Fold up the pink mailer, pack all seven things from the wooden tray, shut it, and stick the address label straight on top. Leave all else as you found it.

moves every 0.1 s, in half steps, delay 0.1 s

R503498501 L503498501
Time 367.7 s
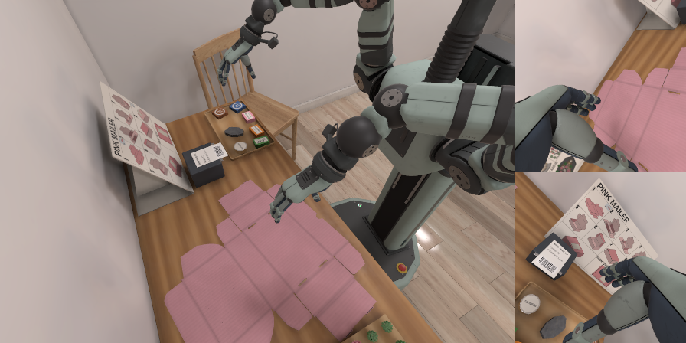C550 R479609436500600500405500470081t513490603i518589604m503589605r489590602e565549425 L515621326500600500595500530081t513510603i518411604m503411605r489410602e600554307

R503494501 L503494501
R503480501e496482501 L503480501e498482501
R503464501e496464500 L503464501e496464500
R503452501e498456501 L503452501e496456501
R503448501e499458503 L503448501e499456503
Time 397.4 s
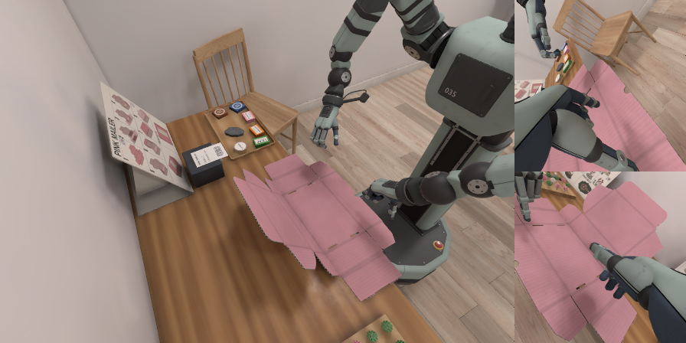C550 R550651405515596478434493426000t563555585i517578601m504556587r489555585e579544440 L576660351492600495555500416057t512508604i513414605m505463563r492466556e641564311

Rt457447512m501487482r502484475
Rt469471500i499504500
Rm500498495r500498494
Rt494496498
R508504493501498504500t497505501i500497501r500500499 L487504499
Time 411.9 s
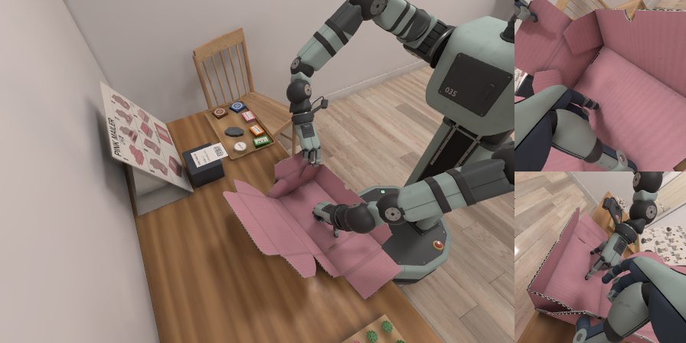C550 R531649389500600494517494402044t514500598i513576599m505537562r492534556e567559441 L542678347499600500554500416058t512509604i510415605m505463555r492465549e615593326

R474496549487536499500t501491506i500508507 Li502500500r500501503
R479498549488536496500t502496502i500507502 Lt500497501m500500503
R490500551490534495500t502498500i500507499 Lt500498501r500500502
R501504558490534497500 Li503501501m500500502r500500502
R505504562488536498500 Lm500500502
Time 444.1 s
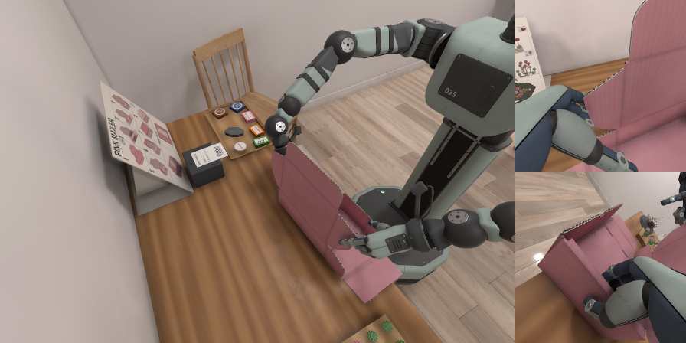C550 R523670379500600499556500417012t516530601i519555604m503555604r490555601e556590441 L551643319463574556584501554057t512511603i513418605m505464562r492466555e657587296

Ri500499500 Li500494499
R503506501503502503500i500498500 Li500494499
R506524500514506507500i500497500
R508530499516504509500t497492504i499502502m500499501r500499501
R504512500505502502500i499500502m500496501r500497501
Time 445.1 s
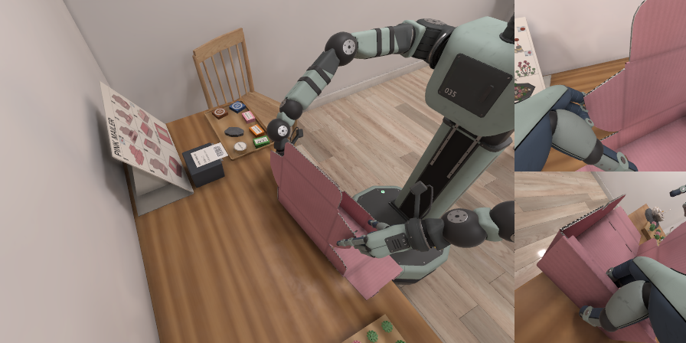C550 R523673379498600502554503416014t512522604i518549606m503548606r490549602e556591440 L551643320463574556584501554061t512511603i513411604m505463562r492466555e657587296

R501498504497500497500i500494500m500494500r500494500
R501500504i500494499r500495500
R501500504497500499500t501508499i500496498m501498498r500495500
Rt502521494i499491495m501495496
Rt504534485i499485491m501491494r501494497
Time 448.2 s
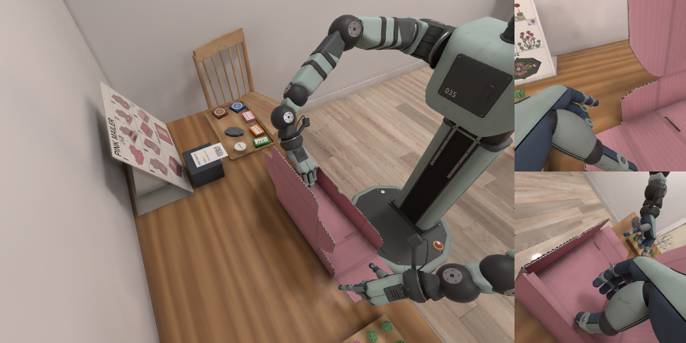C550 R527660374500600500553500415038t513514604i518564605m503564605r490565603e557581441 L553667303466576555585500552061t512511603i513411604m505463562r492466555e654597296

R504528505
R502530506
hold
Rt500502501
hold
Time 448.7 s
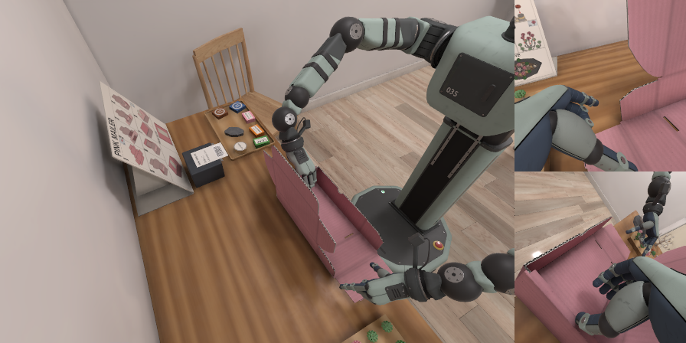C550 R527660374498600501553502415038t513513604i518564605m503564605r490565603e558582440 L554667303466576555585500553061t512511603i513411604m505463562r492466555e654598296

hold
hold
Rt499502501 L496498501
L494498500
Rt498502502
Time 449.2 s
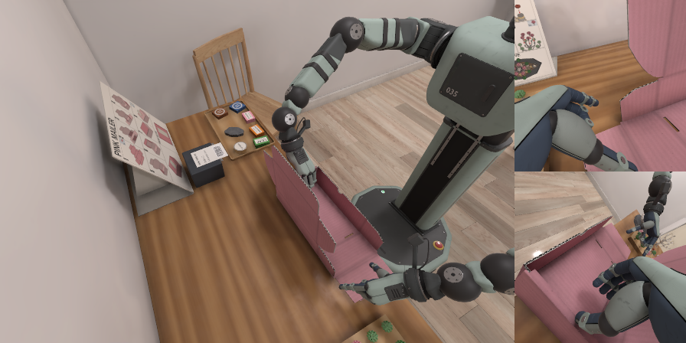C550 R527660374498600501553502415038t513514604i518564605m503564605r490565603e558582440 L553666302466576555585500553061t512511603i513411604m505463562r492466555e653598297

hold
Rt498502501
hold
R502514506498504494500t498499500i500503500m500503500r500503500
R504484500498512494500t498495500i500507500m500507500r500507500
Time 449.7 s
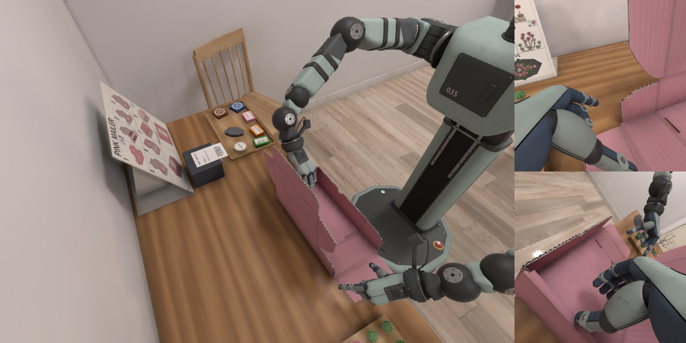C550 R527660374499600502552502414038t512514605i518564605m503565605r490565603e558581440 L553666302466576555585500553061t512511603i513411604m505463562r492466555e653598297

R508474477497512497500t499491500i500509500m500508501r500508500
R519484445t500492499
R526524440t501495499
R519568467
R506584493t501500500
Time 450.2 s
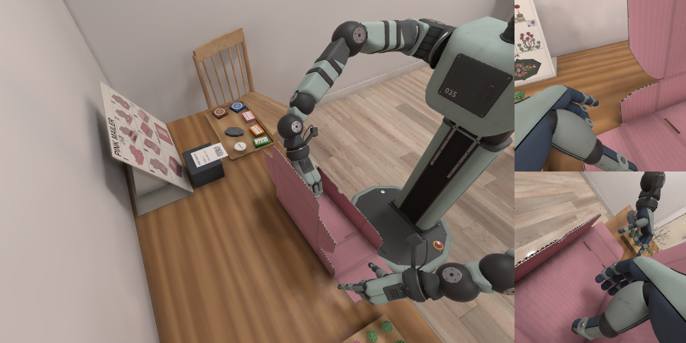C550 R531664363500600501547501412055t512505605i518573605m503573606r490573603e559586434 L553666302466576555585500553061t512511603i513411604m505463562r492466555e654597296

R499574503 L498500505
R498560505 L487506516500504500500
R500546506 L467520530500510500500
R501530504 L467524547500512500500e453526518
R500522506 L491514559e483516507
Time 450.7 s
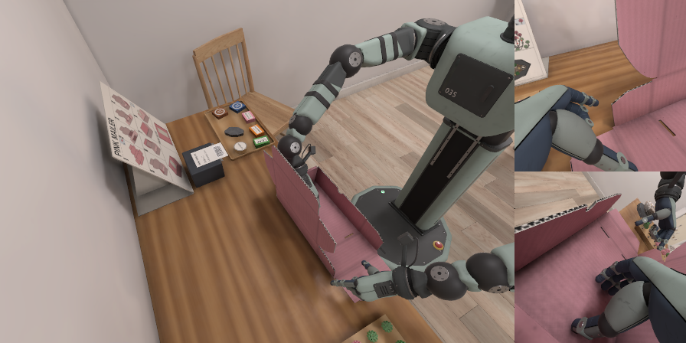C550 R530677363500600500547500412055t513505605i518573605m504571605r490573603e559596431 L548670308469576557588500547061t512511603i513411604m505463562r492466555e647600299

Rm500502500 L516504558
L531500552
Rm500503501 L532500554
L525500559
L510500563
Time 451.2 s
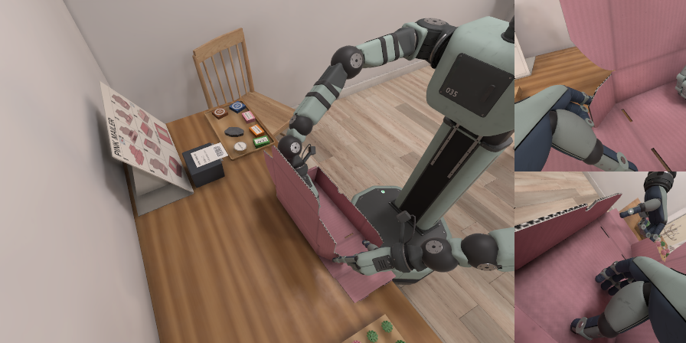C550 R530677363500600500547500412055t513505605i518573605m504572605r490573603e559597431 L555670323469576557588500547061t512511603i513410604m505463562r492466555e652599297

Rm499503501 L491500564
Rt499501500m499504501 L474498560
L460500552
L452500542i500501501
L450500531e457508521
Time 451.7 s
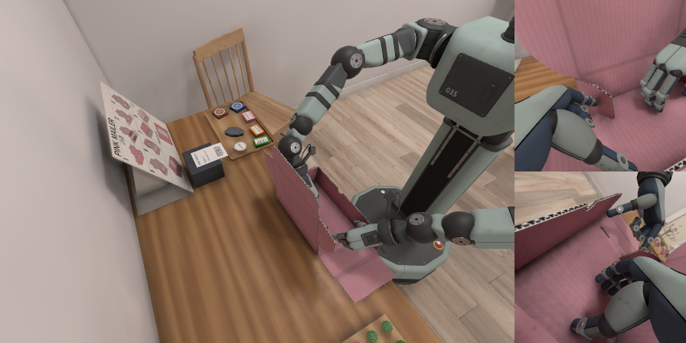C550 R530677363500600500547500412055t513505604i518573605m504572605r490573603e559597431 L548670338470576557588500547061t512511603i512411604m505463562r492466555e643599301

Ri499500501m499505502 L473500502e483508511
L515500466e525502488
L548498436i501499500
Ri499499500 L561498425
Rt499500500 L563498419i500499500
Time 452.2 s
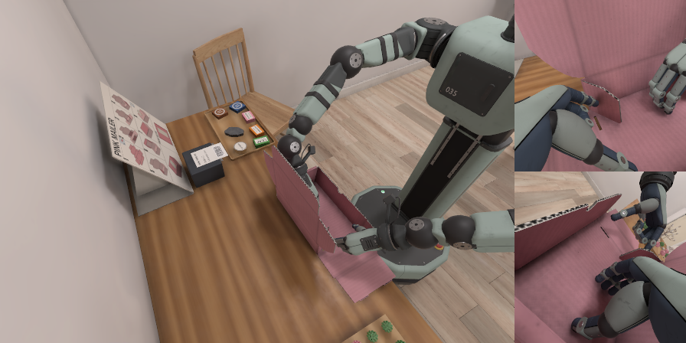C550 R530677363500600499548499412055t513506604i518573606m503572605r490573603e559597431 L554669326469576557588500547061t512511603i513411604m505463562r492466555e650599298

Rm499505501 L565504419
L567504448
L574504492
Rm499506501 L545502527
Ri499499499 L485502538
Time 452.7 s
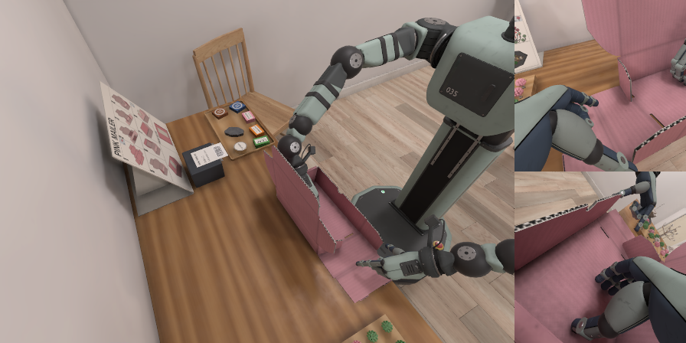C550 R530677363500600499547499412055t512506604i517573606m503572605r490573603e559597431 L570670320469576557588500547061t512511603i513411604m505463562r492466555e666598294

L443504529e442508510
L431502504e439510513
Rm499506501 L433500494e439508515
Ri501501500m499506501 L434500502e443510518
L437502521e440510522
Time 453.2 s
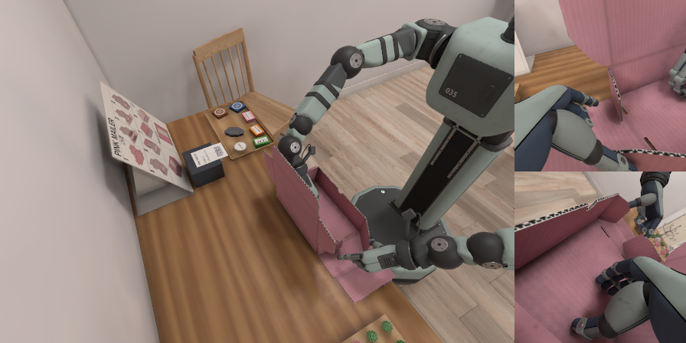C550 R530677363499600500547500412054t513506604i517572605m504573605r490573603e559597431 L554671322470576557588500547062t512512603i513411604m505463562r492466555e651600297

Ri501501501m498507502 L444500539t501498501
Rt498500500i501501501 L459500555
L476500563
L489500571
Ri501502500 L501500568t502499500i505501501
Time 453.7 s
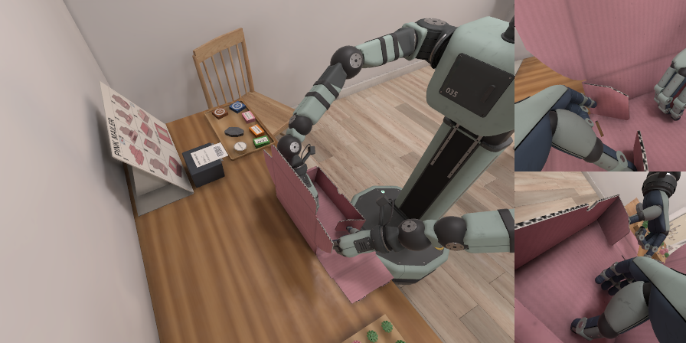C550 R530677363500600499547499412054t513505604i517572606m503573605r490573603e559597432 L545671337469576557588500547060t512509604i512411604m505463562r492466555e641600302

Ri501503500 L514498531t502500500i503500500
Ri501502500m499507501 L520496475
L528496429498500501500
L535496409496502500500t500502500i500496499e551496478
L542496415487506501500t499497501i499503500
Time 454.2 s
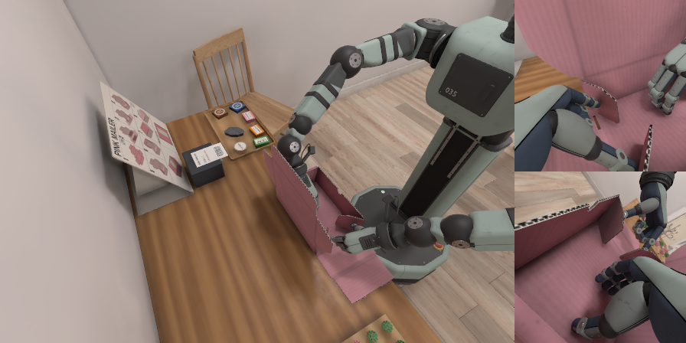C550 R530677364500600499547499412055t513506604i518573605m503573605r490573603e559597432 L552669325470578555589502546059t514510604i514414605m505463562r492466555e648599298

L549496438475508503500t499493501i499507497
Rm500507502 L548496459469510504500t499490497i499510493
Rt498499501 L545500472467512504500t500489491i500509489
L541502479465512505500t500490488i500507488
L543502483466510507500t500491489i500503494
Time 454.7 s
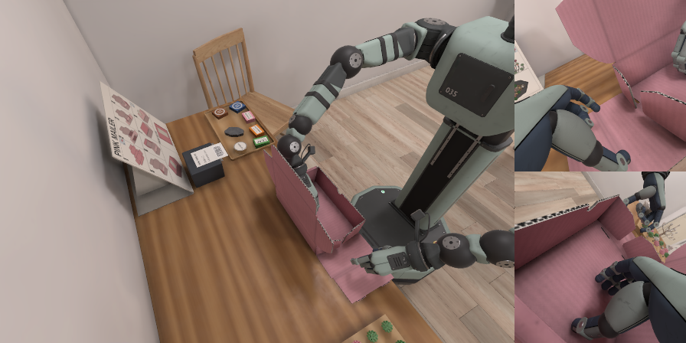C550 R530677363499600499547500412055t513505605i518574606m503572605r490573603e559597431 L565669315470590533592519534035t513494595i513429594m505463562r492466555e660595295

Ri500499500 L541502488467508509500t500496494i500504496
Rt500505500i499496500m501501500 L538506492468508511500t500495498i500504499
Rt501517498i499490499m501496499 L535506495468508512500t501487499i502514496m500500498r500500498
Rt502529495i499484499m501492499 L533506498469508514500t500499499i500501499m500501500r500501500
Rt502530495 L532506500471508514500
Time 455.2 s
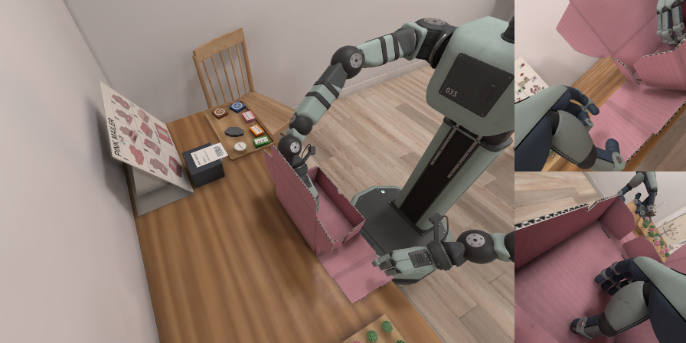C550 R530677363499600500547500412048t513509605i518570605m504569605r490573603e559597431 L574670312462592510591536521020t513483591i514439590m505463561r492466554e671597293

Rt501521497i500490500m500497500 L530506501475506512500m500500501r500500501
Rt500499500i500497500m500502500 L520504501482504509500
Rt498481503i501502501m499501501r500494500 L508502503
Rt499479503i501507501m500504501r500497500
Rt499480501i501510500m500507500r500502500
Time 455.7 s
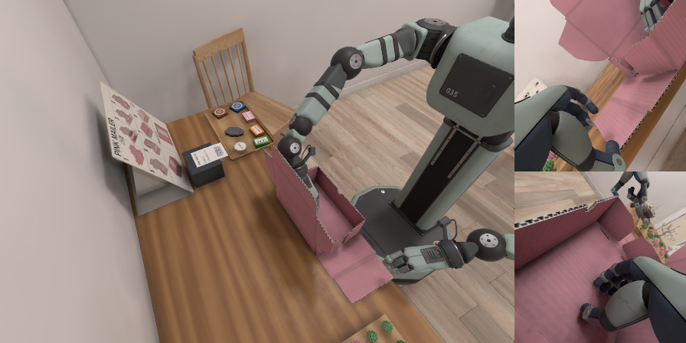C550 R530677363500600498547498412033t513521603i517566605m503567605r490570603e559598431 L578671311456590499589544513028t513489591i513433591m505463562r492466555e676599293

Rt499480501i501511500m500507500
Rt499479500i501511500m500507500 L500500500
Rt499479500i501510500
Rt499478499
R506520515t499480499m499503501
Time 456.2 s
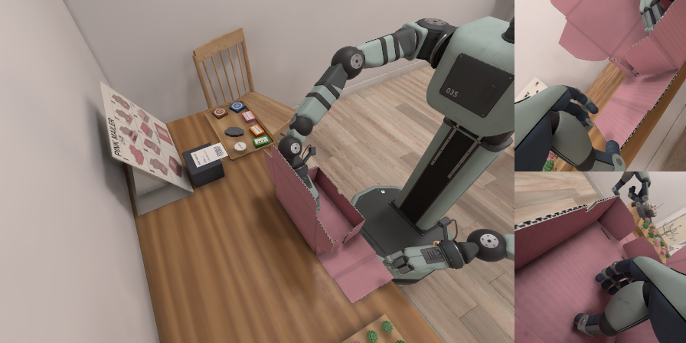C550 R530677363499600500547500412057t513506604i518578605m503574605r490574603e559597431 L578671311456590499589544513028t513489591i513433591m505463562r492466555e676599293

R514520520
R523520521t500491499i500499500m500502501
R532518522t500507501i500497500m501500502
R529518519t501512501i500495500m502499502
R519518514t501514501i500494500m502498502
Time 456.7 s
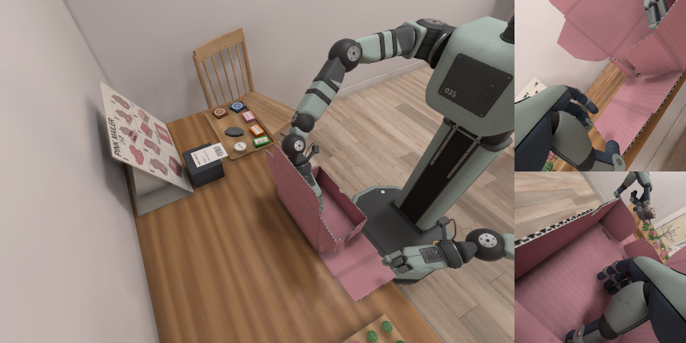C550 R534678365499600498546499411069t511496604i518578605m501577604r490574603e558592435 L578671311456590499589544513028t513489591i513433591m505463562r492466555e676599293

R513518510t502513500i500495500m503497502
Rt503512500i500496500
Rt503511500m503496502
R516520513t502510501m503496502
R529520519i500500501m504495502e495502509
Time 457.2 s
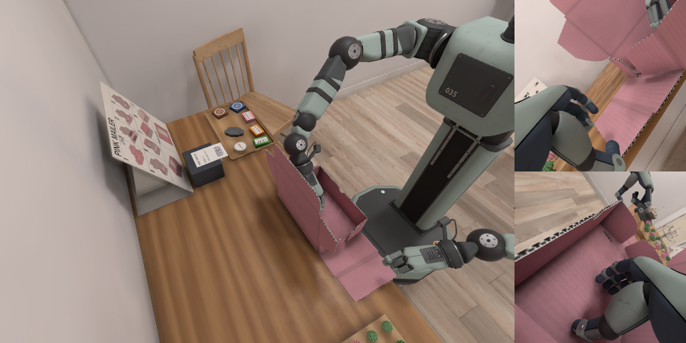C550 R534677365499600498547499412055t512506604i518572605m502575605r490574603e558591435 L578671311456590499589544513028t513489591i513433591m505463562r492466555e676599293

R531520520t502507500
Rt505505500
Rm503498501
R511520513t505501501
Rt505500501
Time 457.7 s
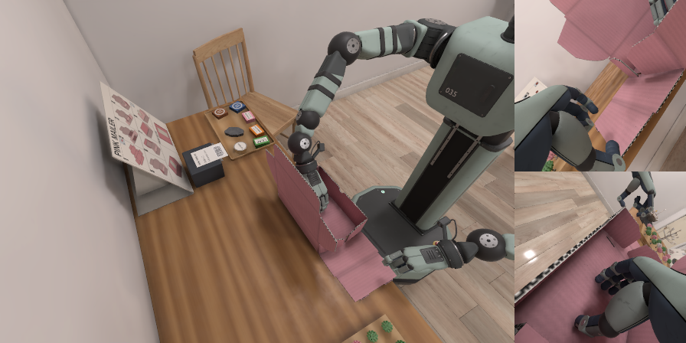C550 R537677366499600498547499412050t511510604i518573606m504572606r490574603e557589437 L578672311456590500589544513028t513489591i513433591m505463562r492466555e676599293

Rt505499501
Rt506498500m501500500 L496516512496500501500
Rt506497500 L488548530493498503500e457540504
Rt506497500m501501500 L479560534493498503500e443548508
Rt505497500m500502500 L469544519495498504500
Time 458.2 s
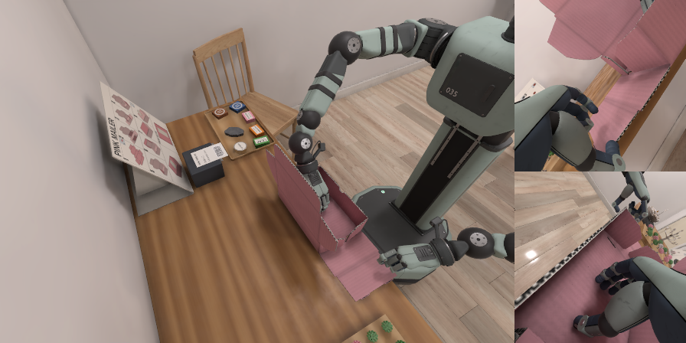C550 R538677367499600499547499412050t513509604i517573606m505571605r490574603e558589437 L576679315455589496588546512028t513489591i513433591m505463562r492466555e669605294

Rt505496500i500500499 L464518506496502501500
R506520510t505495501m500502501 L464494497498506501500
Rt505494501m500503501 L471474497499516498500
Rm499503501 L479458502500526496500
Rt505493500m499504501 L488454507499534492500
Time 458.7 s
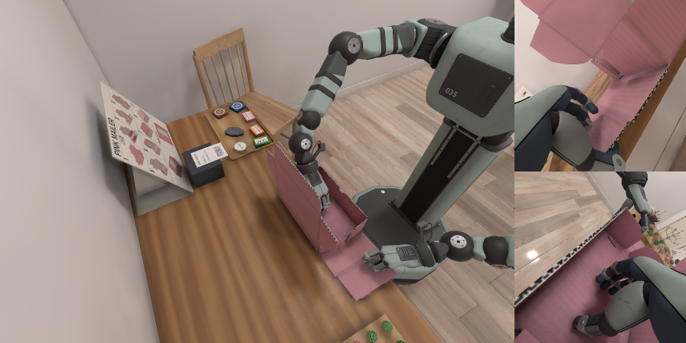C550 R538677366499600500547500412051t513509605i517573605m505571605r490574603e558589436 L568677316455589500589545501029t514490591i513433591m505463562r492466555e663603294

Ri500500501m499505501 L493458509498536490500
Rt505493500 L494462511498538490500
Rt504493499m500506501 L494464511498538490500
L494464511496538491500t498498499
Rt501495500i501499500m500505501 L493462516496538491500
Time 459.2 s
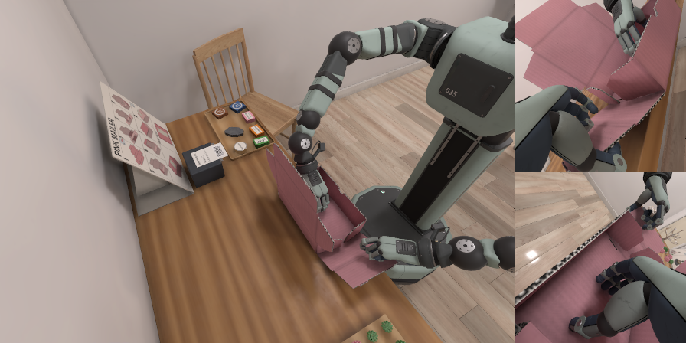C550 R538677367499600499547499412058t516503604i517574605m503573605r490574603e558589437 L566668319465593512588537469029t514490591i513433591m505463562r492466555e662593294

Rm500505501 L493462520496538489500
Rt499499500 L491462525492536486500t498498499
Rt498500500 L490462530492536484500
Ri501498500 L489462532490536485500t499498498
Rt497501500 L483462539488536485500
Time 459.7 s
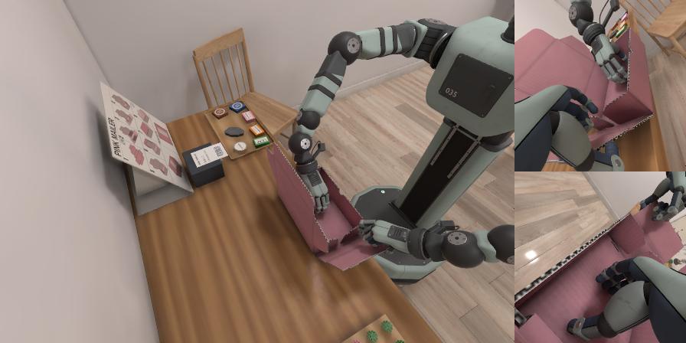C550 R538677367499600499547499412059t515503604i517574605m502574605r490574603e557589437 L565658326482597513574523437027t512488590i513433591m505463562r492466555e653583298

Rt497501500 L476464548487536484500e436466534
Rt497502500i501498500m502503501 L470470559486534482500t501500499
Rt496502500 L461470569483532483500
Rt496503500m502502502 L448484574484524487500t501502500i500503500
Rt495503500 L433512570487512490500i500505501
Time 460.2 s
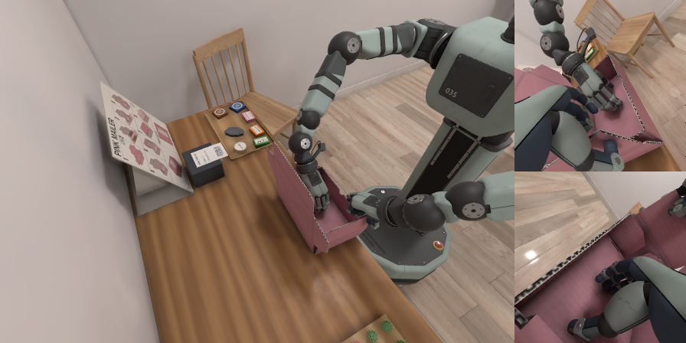C550 R538677367499600499546499411059t515503604i518573605m503575605r490574603e557589437 L556652341497600504557505418027t513487590i513433591m505463562r492466555e633574311

Rt495503500 L435536554
Rt495504500 L457552532497496497500i501505500
Ri499500500m502500501 L481528512498496501500i500502500
Rt495504500i499501500m503500501 L496478495501504502500i500498500
Rt494504500m503499501 L510446470503508503500i499494500
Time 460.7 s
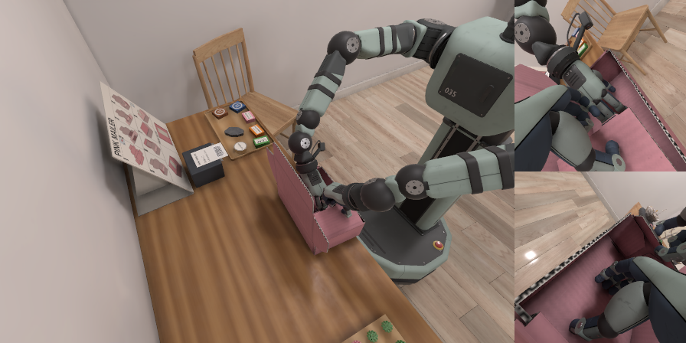C550 R538677367499600499546499411057t514504604i518572605m503575605r490574603e557589437 L547657348500600500556500417026t513489590i514439592m505463562r492466555e622578320

Rt494505500i500501500 L524444441507510506500i499494500
L536458421509508505500
Rm502498502 L538472412510506505500
L538480410509506505500
Rt496505500m501498502 L535482409508506503500
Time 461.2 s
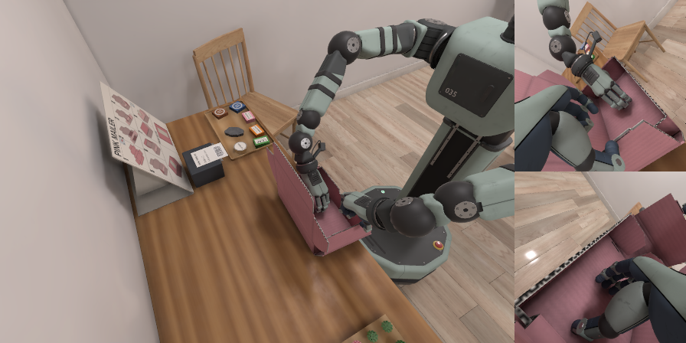C550 R538677367499600499547499411056t511505604i518573605m504574605r490574603e557589437 L555646328495600508550509414028t513489590i513433592m505463562r492466555e634574311

Rm501498501 L537486408508506503500
L539496409508504503500
Rt498504500 L539502414506504504500
Rt499504500m500497501 L530500428505504502500
Rt499505500 L518498454
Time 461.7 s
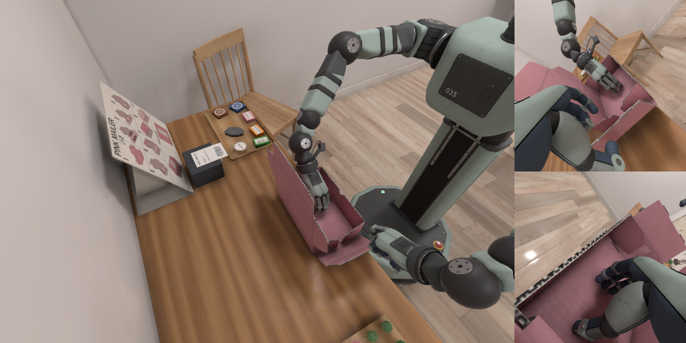C550 R538677367499600499547499412056t510505604i518573605m504574605r490574603e557589437 L564644304492599515546517413028t513489590i513433592m505463562r492466555e640580305

Rt500505500 L506498483
L500500500500500500500
Rt501505500 L499500503
R504520509504500499500t501505500
Rt502505500
